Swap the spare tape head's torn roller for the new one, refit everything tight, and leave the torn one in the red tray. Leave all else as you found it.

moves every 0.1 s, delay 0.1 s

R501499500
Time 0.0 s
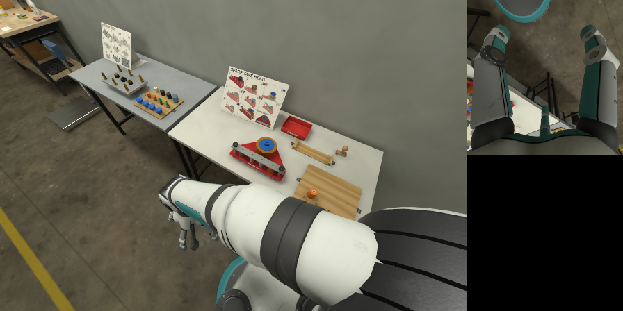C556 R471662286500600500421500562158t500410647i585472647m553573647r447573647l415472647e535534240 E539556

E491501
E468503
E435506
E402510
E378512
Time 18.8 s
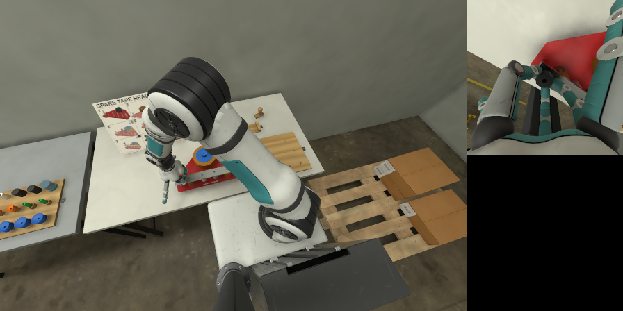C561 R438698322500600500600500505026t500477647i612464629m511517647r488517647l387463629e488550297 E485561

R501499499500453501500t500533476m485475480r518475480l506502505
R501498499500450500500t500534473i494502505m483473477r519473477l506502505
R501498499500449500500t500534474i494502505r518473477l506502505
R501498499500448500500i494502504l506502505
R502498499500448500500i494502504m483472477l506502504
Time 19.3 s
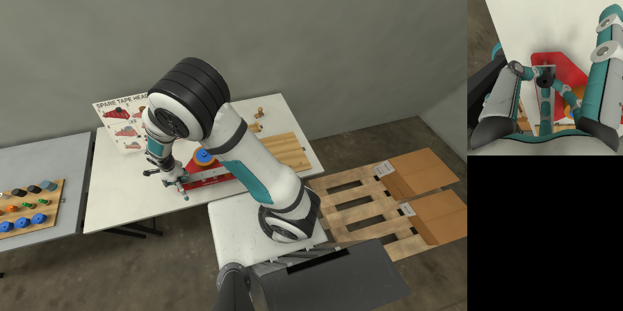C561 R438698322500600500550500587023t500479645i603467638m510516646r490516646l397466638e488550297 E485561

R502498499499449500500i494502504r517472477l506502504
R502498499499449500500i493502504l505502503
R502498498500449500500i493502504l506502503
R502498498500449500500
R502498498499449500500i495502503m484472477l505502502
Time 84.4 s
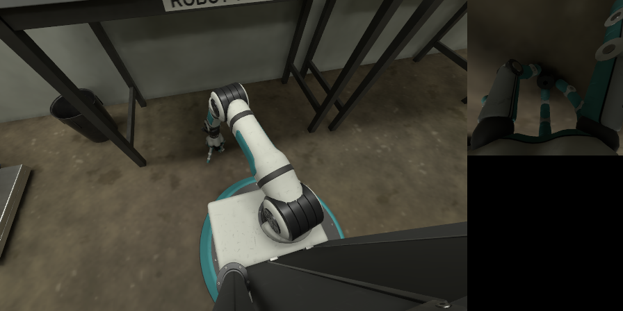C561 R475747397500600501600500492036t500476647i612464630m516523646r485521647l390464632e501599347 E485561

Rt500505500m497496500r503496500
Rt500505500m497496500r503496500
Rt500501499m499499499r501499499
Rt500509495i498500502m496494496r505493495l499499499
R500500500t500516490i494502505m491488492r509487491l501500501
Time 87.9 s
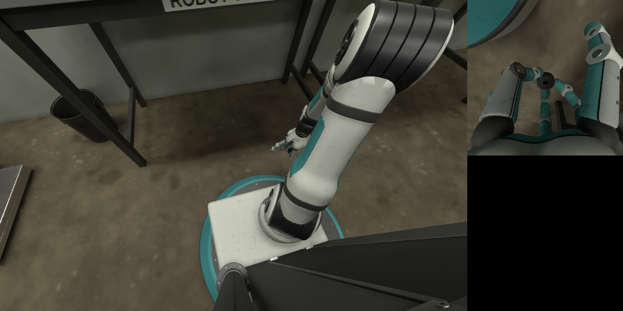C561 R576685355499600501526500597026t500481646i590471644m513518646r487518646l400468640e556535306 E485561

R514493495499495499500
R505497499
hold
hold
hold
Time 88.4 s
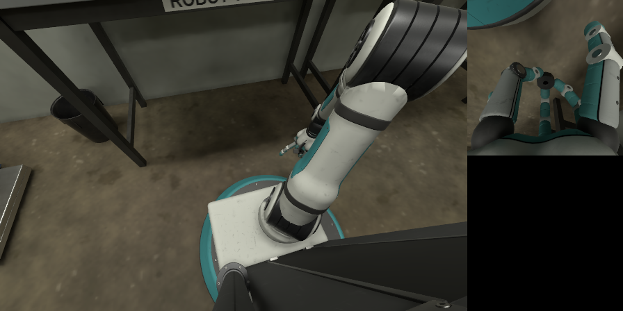C561 R583682353500600500517500599026t500481646i590471644m513518646r487518646l400468640e558534302 E485561

hold
R500498500
R500495500e500496500
R500491500e500491500
R500488500e501488501
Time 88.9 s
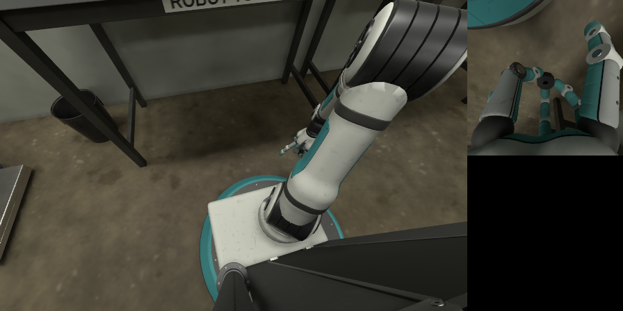C561 R583681353500600500517500599026t500481646i590471644m513518646r487518646l400468640e558535302 E485561

R500486500e501486501
R500482500e500483500
R500479500e500480499
R500476499e499478498
R500474499e498477496
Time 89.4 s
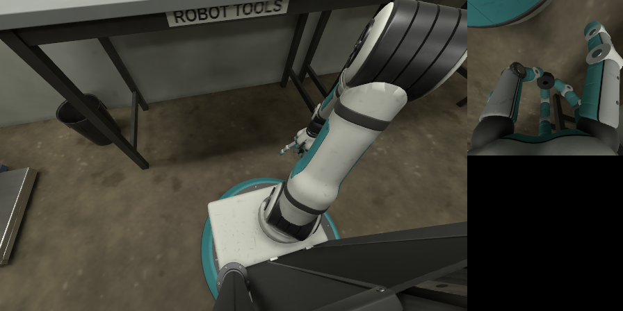C561 R583681353500600500517500599026t500481646i590471644m513518646r487518646l400468640e557535302 E485561

R500476500e499478497
R500478500e500479499
R500479500e500480500
R500480500e500480500
R500480500e500480500
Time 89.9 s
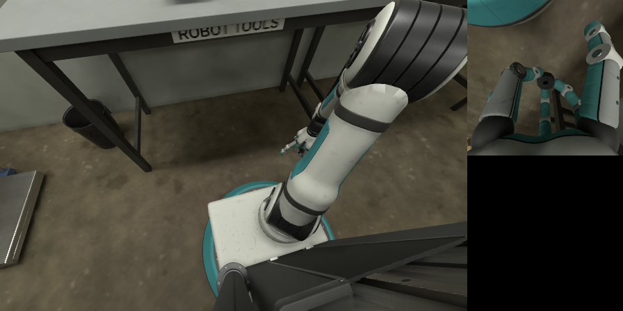C561 R583680353500600500517500599026t500481646i590471644m513518646r487518646l400468640e557534301 E485561

R500480500e501480501
R501479500e501479501
R501478500e500479500
R500479499e500480500
R500479499e500480499
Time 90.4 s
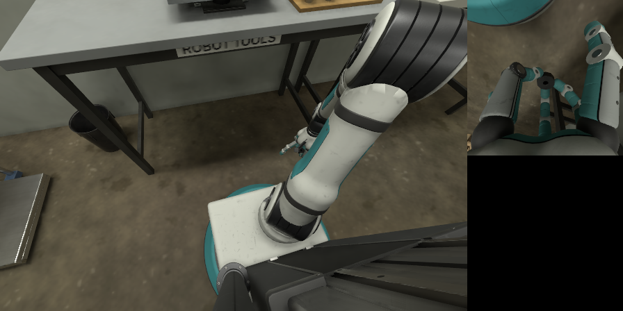C561 R583680353500600500517500599026t500481646i590471644m513518646r487518646l400468640e557535301 E485561

R500479500e500480500
R500479500e500480500
R500480500e500480501
R500480500e501480501
R500478500e500479500
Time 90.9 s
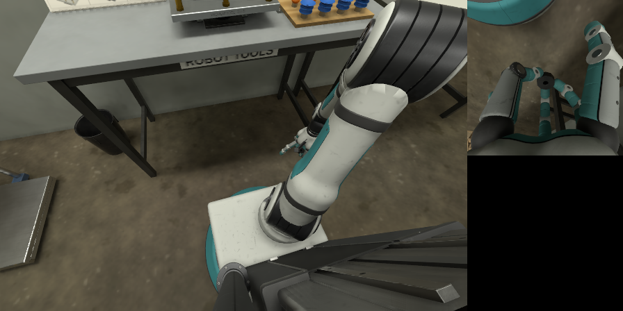C561 R583680353500600500517500599026t500481646i590471644m513518646r487518646l400468640e557535301 E485561

R500478499e500479500
R500480499e500479501
R500479500e500479500
R500478500e500479499
R500479500e500480500
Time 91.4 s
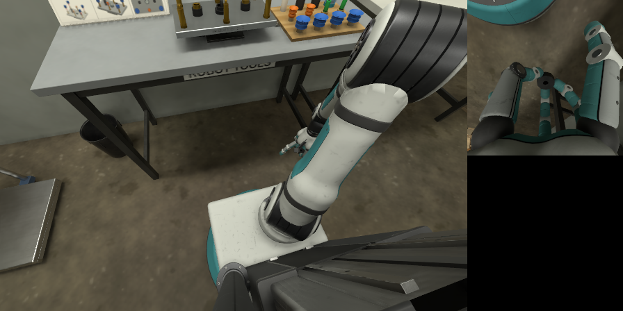C561 R583680353500600500517500599026t500481646i590471644m513518646r487518646l400468640e557535301 E485561

R500480500e501480501
R500479500e500479500
R500479499e500479500
R500479499e500479500
R500479500e500479500
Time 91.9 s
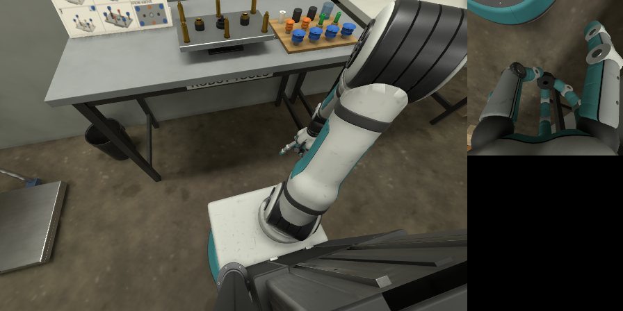C561 R583680353500600500517500599026t500481646i590471644m513518646r487518646l400468640e557535301 E485561

R500478500e500479499
R500478500e500479499
R500479499e500480500
R500481499e501480501
R500480500e501480501
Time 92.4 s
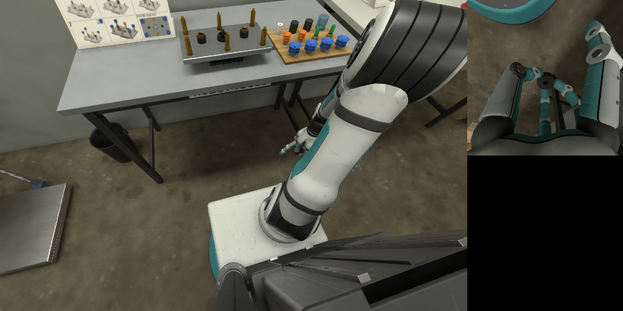C561 R583680353500600500517500599026t500481646i590471644m513518646r487518646l400468640e557535301 E485561

R500478500e500479499
R500478500e500479499
R500480499e500480500
R500480499e500480500
R500480499e500480500
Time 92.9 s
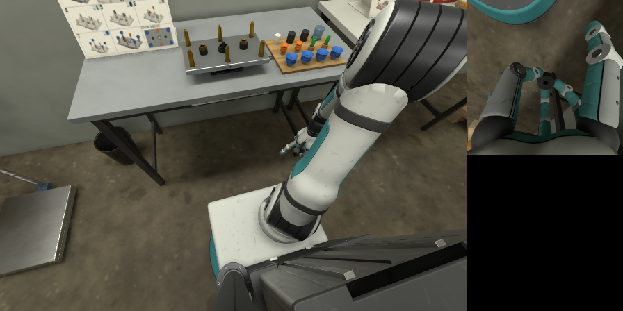C561 R583680353500600500517500599026t500481646i590471644m513518646r487518646l400468640e557535301 E485561

R500481500e501480501
R500484500e502482504
R500487500e502484504
R500490500t500519489i499500501m490485490r510484490e501489502
R500493499e500494500
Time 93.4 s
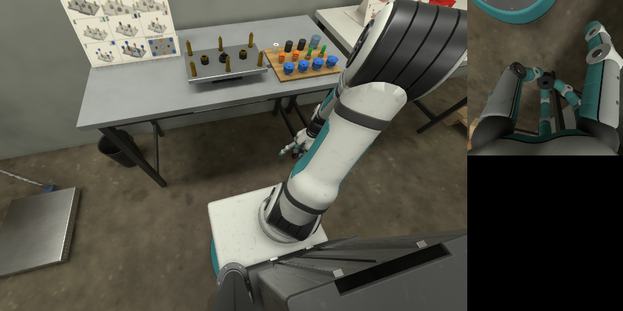C561 R583682353500600500517500599026t500481646i590471644m513518646r487518646l400468640e558535302 E485561

hold
hold
hold
R501498500
R500496500e500497500
R500492500e500493500
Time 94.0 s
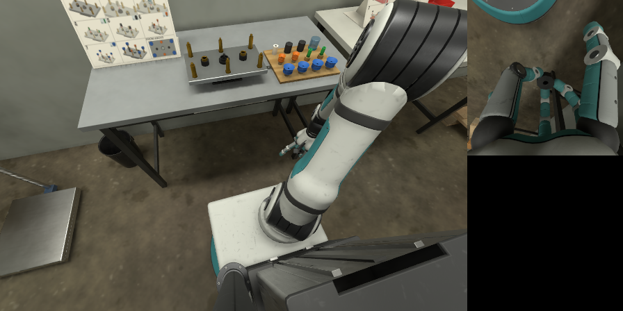C561 R583681353500600500517500599026t500481646i589471645m513518645r487517646l400468640e558534302 E485561

R500489499e500489500
R500486499e500486500
R500483500e500483500
R500479500e500481499
R500476499e499479497
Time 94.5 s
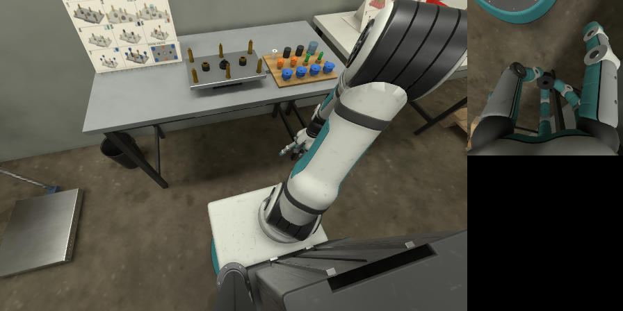C561 R583681353500600500517500599026t500481646i589471645m513518645r487517646l400468640e558535302 E485561

R500475499e498478496
R500477500e499479498
R500479500e500480500
R500479500e500479500
R500479499e500479500
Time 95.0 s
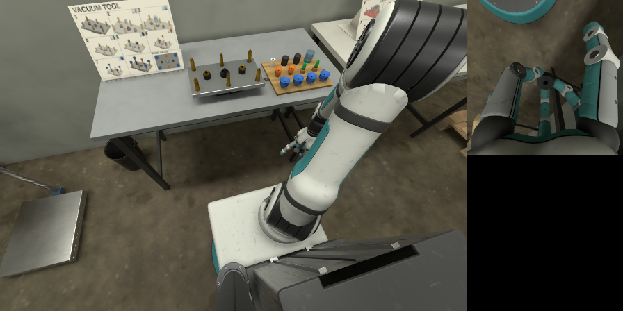C561 R583680353500600500517500599026t500481646i589471645m513518645r487517646l400468640e557533301 E485561

R500479499e500479500
R501478499e500479500
R501478500e500479499
R500479500e500480500
R500480500e500480501
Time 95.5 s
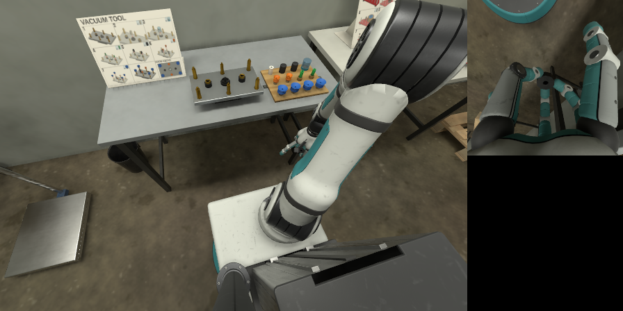C561 R583680353500600500517500599026t500481646i589471645m513518645r487517646l400468640e557534301 E485561

R500479499e500479500
R500479499e500479500
R500479499e500479500
R500478500e500479500
R500478500e500479500
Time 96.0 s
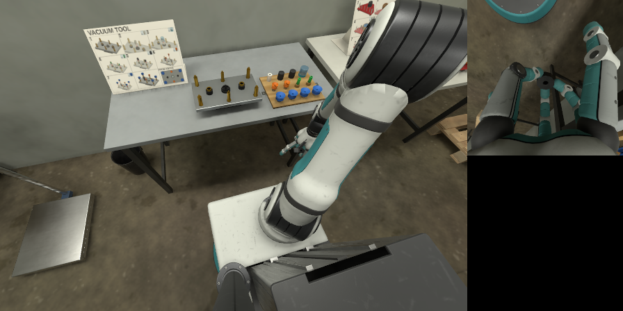C561 R583680352500600500517500599026t500481646i589471645m513518645r487517646l400468640e557535301 E485561

R500479500e500480501
R500479499e500479500
R500479499e500479500
R500479499e500480500
R500480500e501480501
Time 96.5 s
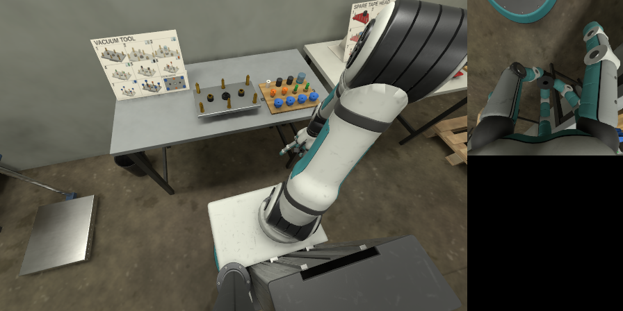C561 R583680353500600500517500599026t500481646i589471645m513518645r487517646l400468640e557533301 E485561

R500479500e500479500
R500478499e500479499
R500479499e500479500
R500479499e501479500
R500479500e500479500
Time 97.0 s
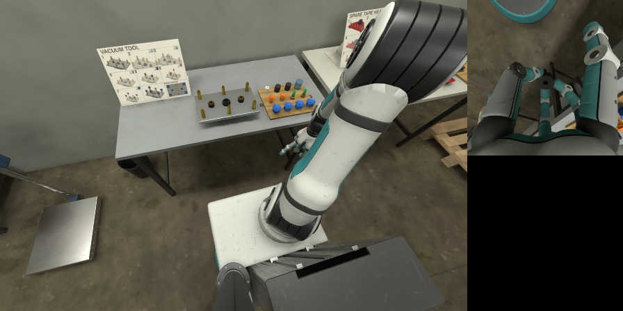C561 R583680353500600500517500599026t500481646i589471645m513518645r487517646l400468640e557535301 E485561

R500479500e500480500
R501480499e500480500
R501479499e500480499
R500480499e500480500
R500479500e500480500
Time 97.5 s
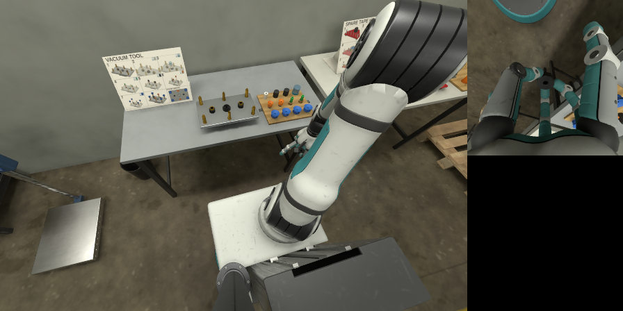C561 R583680353500600500517500599026t500481646i589471645m513518645r487517646l400468640e557535301 E485561

R500480499t499519488m491485491e500480500
R500479499e500480500
R500479499e500479500
R500480500e501480501
R500483500e502481503
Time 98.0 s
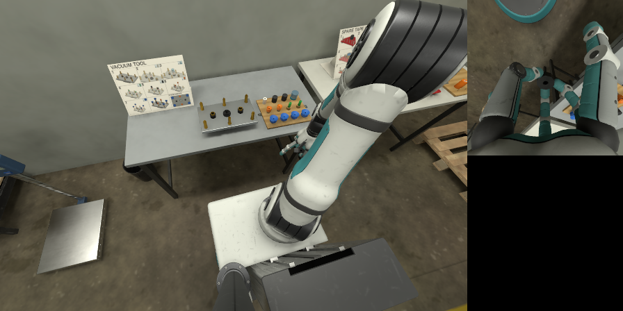C561 R583680353500600500517500599026t500481646i589471645m513518645r487517646l400468640e557535301 E485561

R500487499e502484504
R500491499e502489503
R500494499e500494500
hold
hold
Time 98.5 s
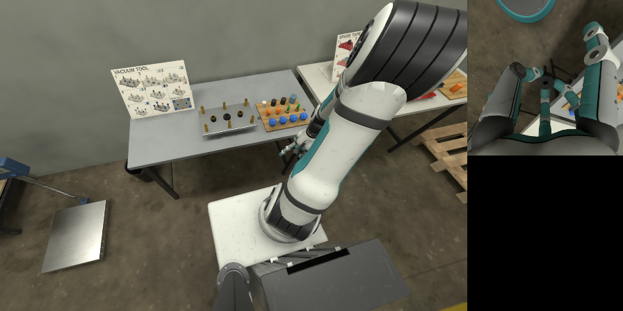C561 R583682353500600500517500599026t500481646i589471645m513518645r487517646l400468640e558534303 E485561

hold
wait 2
B501497500
B501493500
B502489500
B502486500
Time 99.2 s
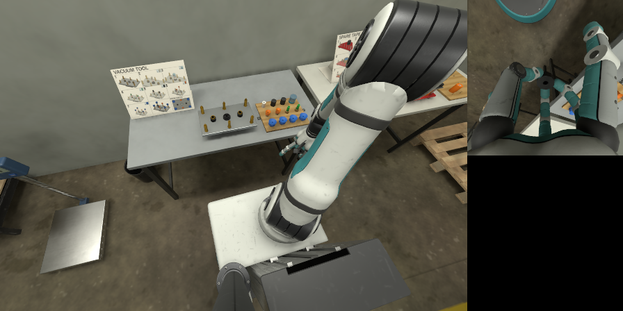C561 R583681353500600500517500599026t500481646i589471645m513518645r487517646l400468640e559534303 E485561

B503483500
B503480500
B504477500
B505474499
B505471499
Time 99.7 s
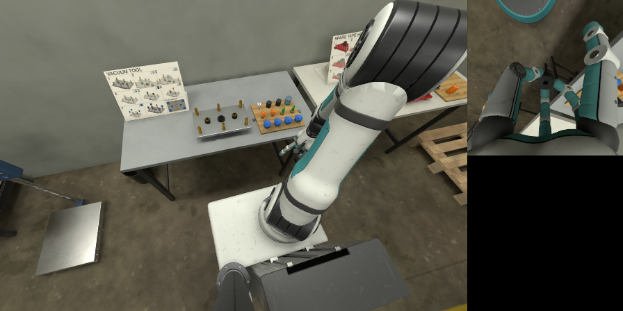C561 R583681353500600500517500599026t500481646i589471645m513518645r487517646l400468640e558534302 E485561

B505467500
B506464500
B507461499
B507459499
B508456500
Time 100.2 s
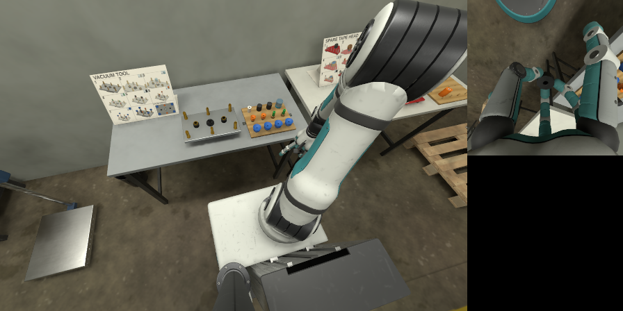C561 R583681353500600500517500599026t500481646i589471645m513518645r487517646l400468640e558534302 E485561

B508453500
B508450500
B509448499
B510446499
B510444499
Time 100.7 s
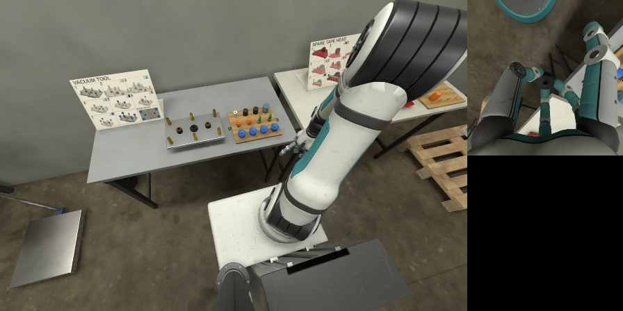C561 R583681353500600500517500599026t500481646i589471645m513518645r487517646l400468640e560534304 E485561

B510441500
B510439500
Rt499519489 B510437499
B511435499
B512434499
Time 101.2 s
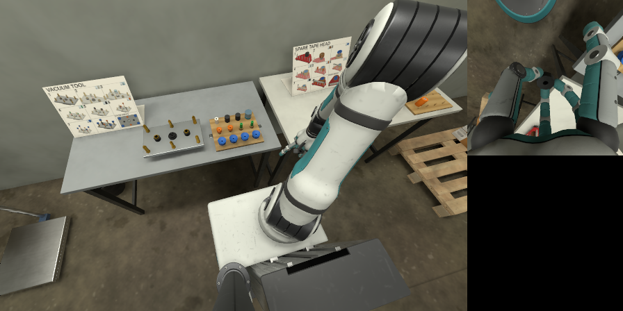C561 R583681353500600500517500599026t500481646i589471645m513518645r487517646l400468640e558534302 E485561

B512432499
B511431499
B512430500
B512428500
B512427499
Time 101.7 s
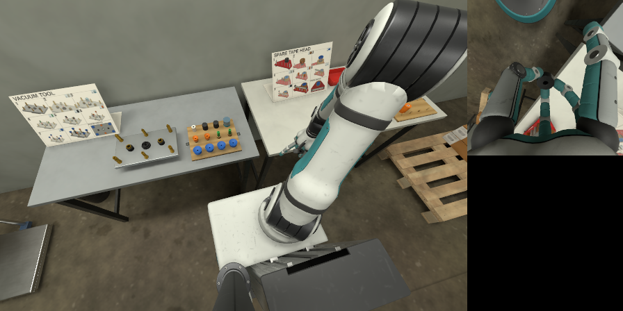C561 R583681353500600500517500599026t500481646i589471645m513518645r487517646l400468640e558534302 E485561

B513427499
B513426499
B513425499
B513425499
B513425499
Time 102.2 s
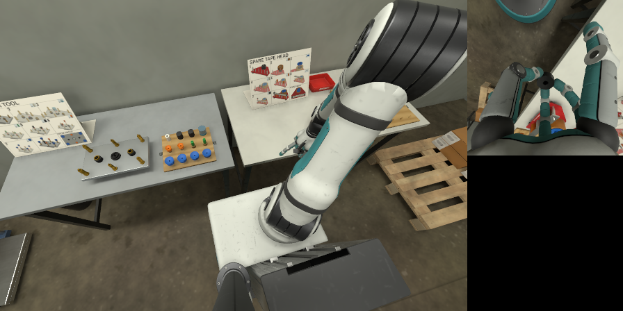C561 R583681353500600500517500599026t500481646i589471645m513518645r487517646l400468640e558534302 E485561

B512424499
B513424500
B513425500
B513426499
B512426499
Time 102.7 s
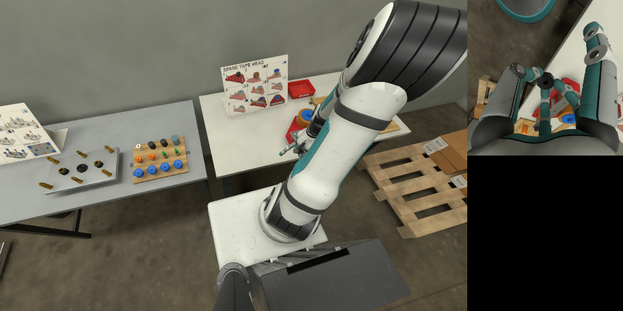C561 R583681353500600500517500599026t500481646i589471645m513518645r487517646l400468640e557534302 E485561

B512426499
Rt499519489 B513427499
Rt499519489 B513428499
Rt499519489 B512429499
Rt499519489 B512431499
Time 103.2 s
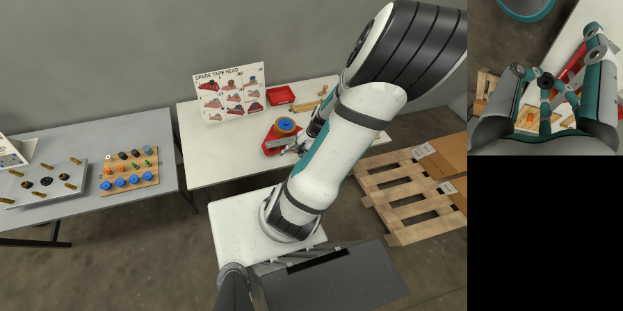C561 R583681353500600500517500599026t500481646i589471645m513518645r487517646l400468640e557534302 E485561

Rt499519489 B512432500
Rt499519489 B511433500
Rt499519489 B511435499
Rt499519489 B511437499
Rt499519489m491486492 B510439499
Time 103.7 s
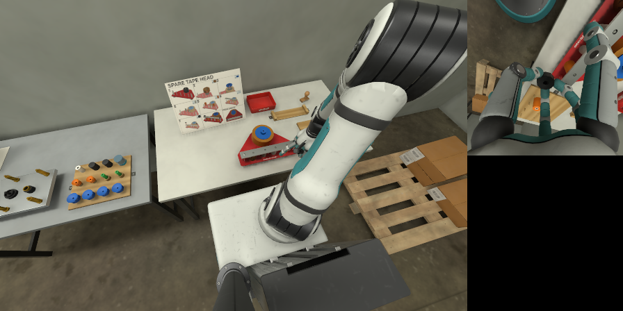C561 R583681353500600500517500599026t500481646i589471645m513518645r487517646l400468640e557534302 E485561

Rt499519489 B510441500
Rt499519489 B510443500
Rt499519489 B509445499
Rt499519489 B509447499
Rt499519489 B509450500
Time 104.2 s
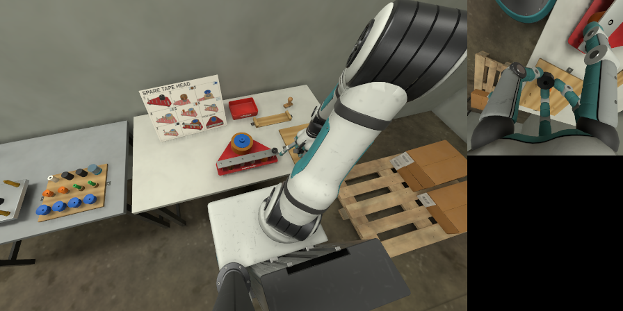C561 R583681352500600500517500599026t500481646i589471645m513518646r487517646l400468640e560534303 E485561

Rt499519489 B508453500
Rt499519489 B507455499
Rt499519489 B507458499
Rt499519489 B507461500
Rt499519489 B506464500
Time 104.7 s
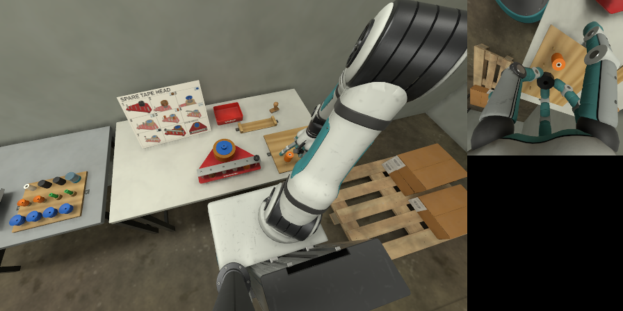C561 R583681353500600500517500599026t500481646i589471645m513518646r487517646l400468640e557534302 E485561

Rt499519489 B506467499
Rt499519489 B505470499
Rt499519489 B505473500
Rt499519489 B504476500
Rt499519489 B503479500
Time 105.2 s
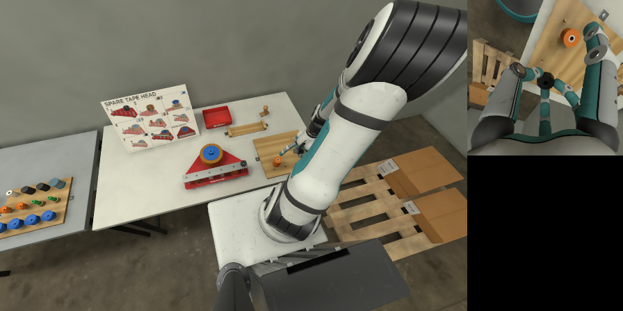C561 R583681353500600500517500599026t500481646i589471645m513518646r487517646l400468640e558534303 E485561

Rt499519489 B503482500
Rt499519489 B503486500
Rt499519489 B502490500
Rt499519489 B501493500
Rt499519489 B501496500
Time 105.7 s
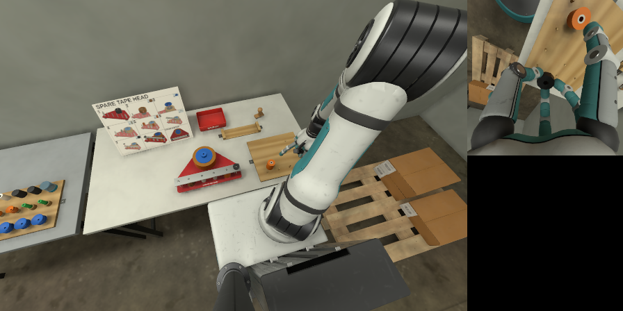C561 R583682352500600500517500599026t500481646i589471645m513518646r487517646l400468640e557534302 E485561

Rt499519489
Rt499519489
Rt499519489m491485491
Rt499519489
Rt499519489
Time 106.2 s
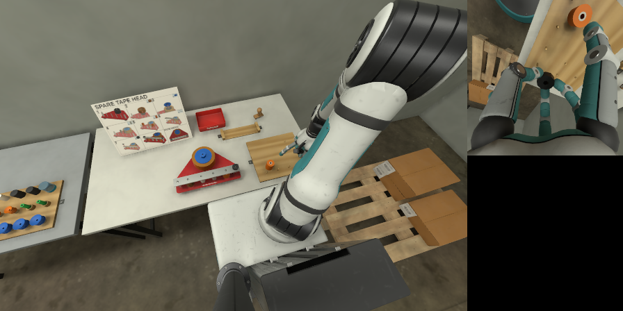C561 R583681353500600500517500599026t500481646i589471645m513518646r487517646l400468640e558534302 E485561

Rt499519489
Rt499519489
Rt499519489
Rt499519489
Rt498519489
R498499503500504500500t498519489
R493499511500511500500t498519489
R486500522500520500500t498519489
R480500532500530500500t498519489l501500500
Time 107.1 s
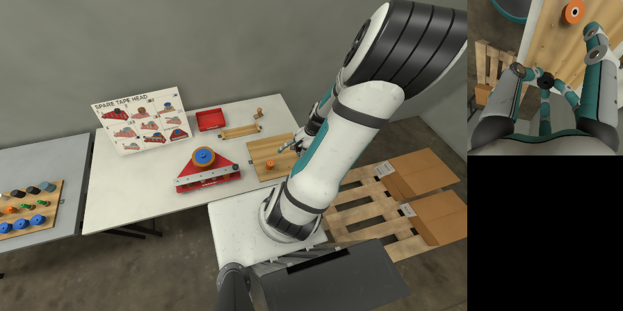C561 R581681356500600500528500596026t500481646i589471645m513518646r487517646l400468640e557534303 E485561

R476500539500537500500t498519489
R474499542501539500500t498519489
R475504540501538500500t498519489l503501502
R478514535500534501500t498519489l505502503
R483526527501526501500t498519489
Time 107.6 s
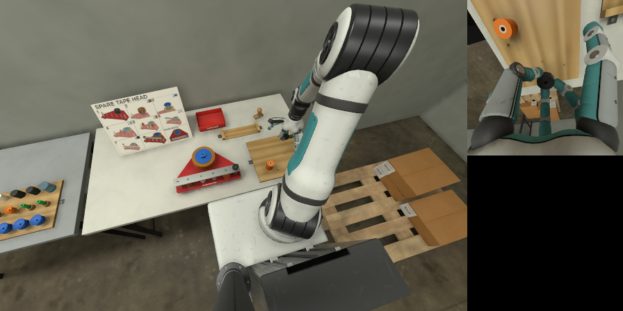C561 R568683377500600499582500557026t500481646i589471645m513518646r487517646l402468641e553539314 E485561

R491537515501515500500t498519489
R497544504501506500500t498519489l502501501
R500547499t498519489l502500501
R501544498t498519489l502500501
R501537498t498519489l502500501
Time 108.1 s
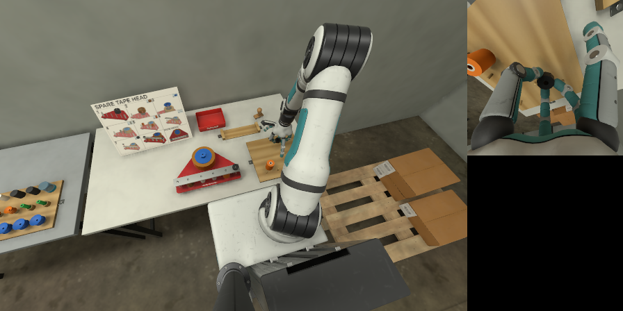C561 R564707383500600500592500540026t500481646i589471645m513518646r487517646l407470644e554556334 E485561

R500528499t498519489
R500519499t498519489
R500511498t498519489
Rt498519489
R500500499t498519489
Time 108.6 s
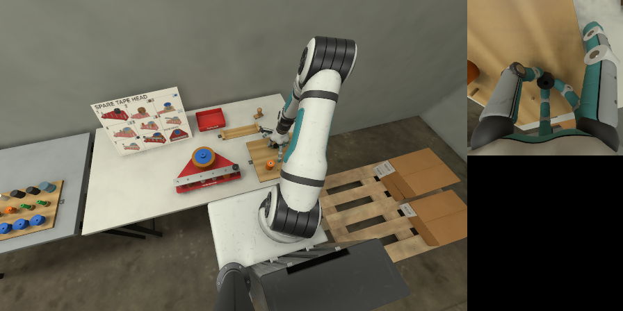C561 R564717383500600500592500540026t500481646i589471645m513518646r487517646l408470644e556562340 E485561

Rt498519489
Rt498519489
Rt499512493m494491495r506490494
R500500499500501500500t500502499m499498499r501498499
Rt500499500m500501500r500501500
Rr500501500
R500499499t500499500m500501500r500501500
Rm501501500r499500500
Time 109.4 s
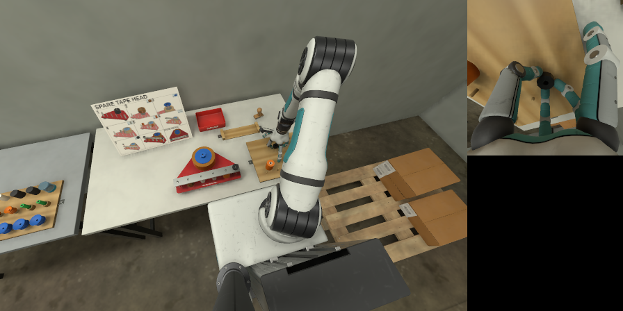C561 R564717383500600500592500539030t500478646i589471645m514520646r486520646l408470644e555562340 E485561

Rt500496500m503503500r497503500
Rt500490500i511497494m506507500r494507500l490497494
Rt500490500i513496492l487496492
Ri513496492m503504500r497504500l487496492
Ri512496491l489497492
R501494499t500497500i511496492m501502500r499502500l493498494
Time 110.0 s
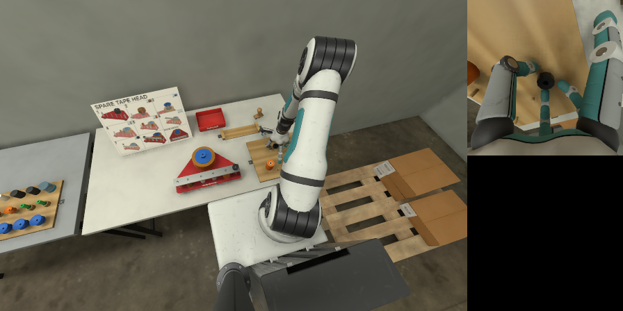C561 R564717383500600500592500539048t500468646i602467638m519526646r481526646l396466637e555562340 E485561

R501483499t500494500i509497493m503505500r497505500
R500471499t500492500i506498495m504506500r495507500l496499497
R500462499l495498495
R499458499500501500500l494498494
R498457497500502500500l497499497
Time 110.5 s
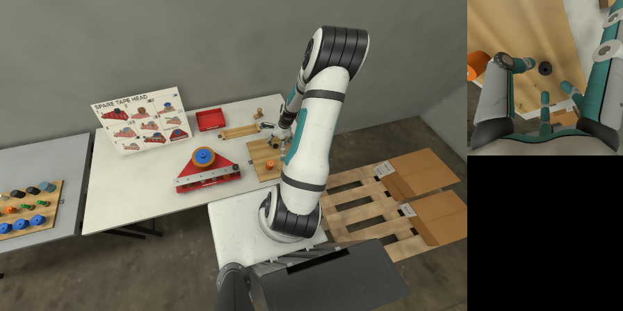C561 R564704383500600501592500539063t500460646i613463629m523531646r477532646l390464632e554554333 E485561

R492461493499505500500
R480470485499512500500
R469481478500519500500
R461491472500524501500
R458497469500526501500
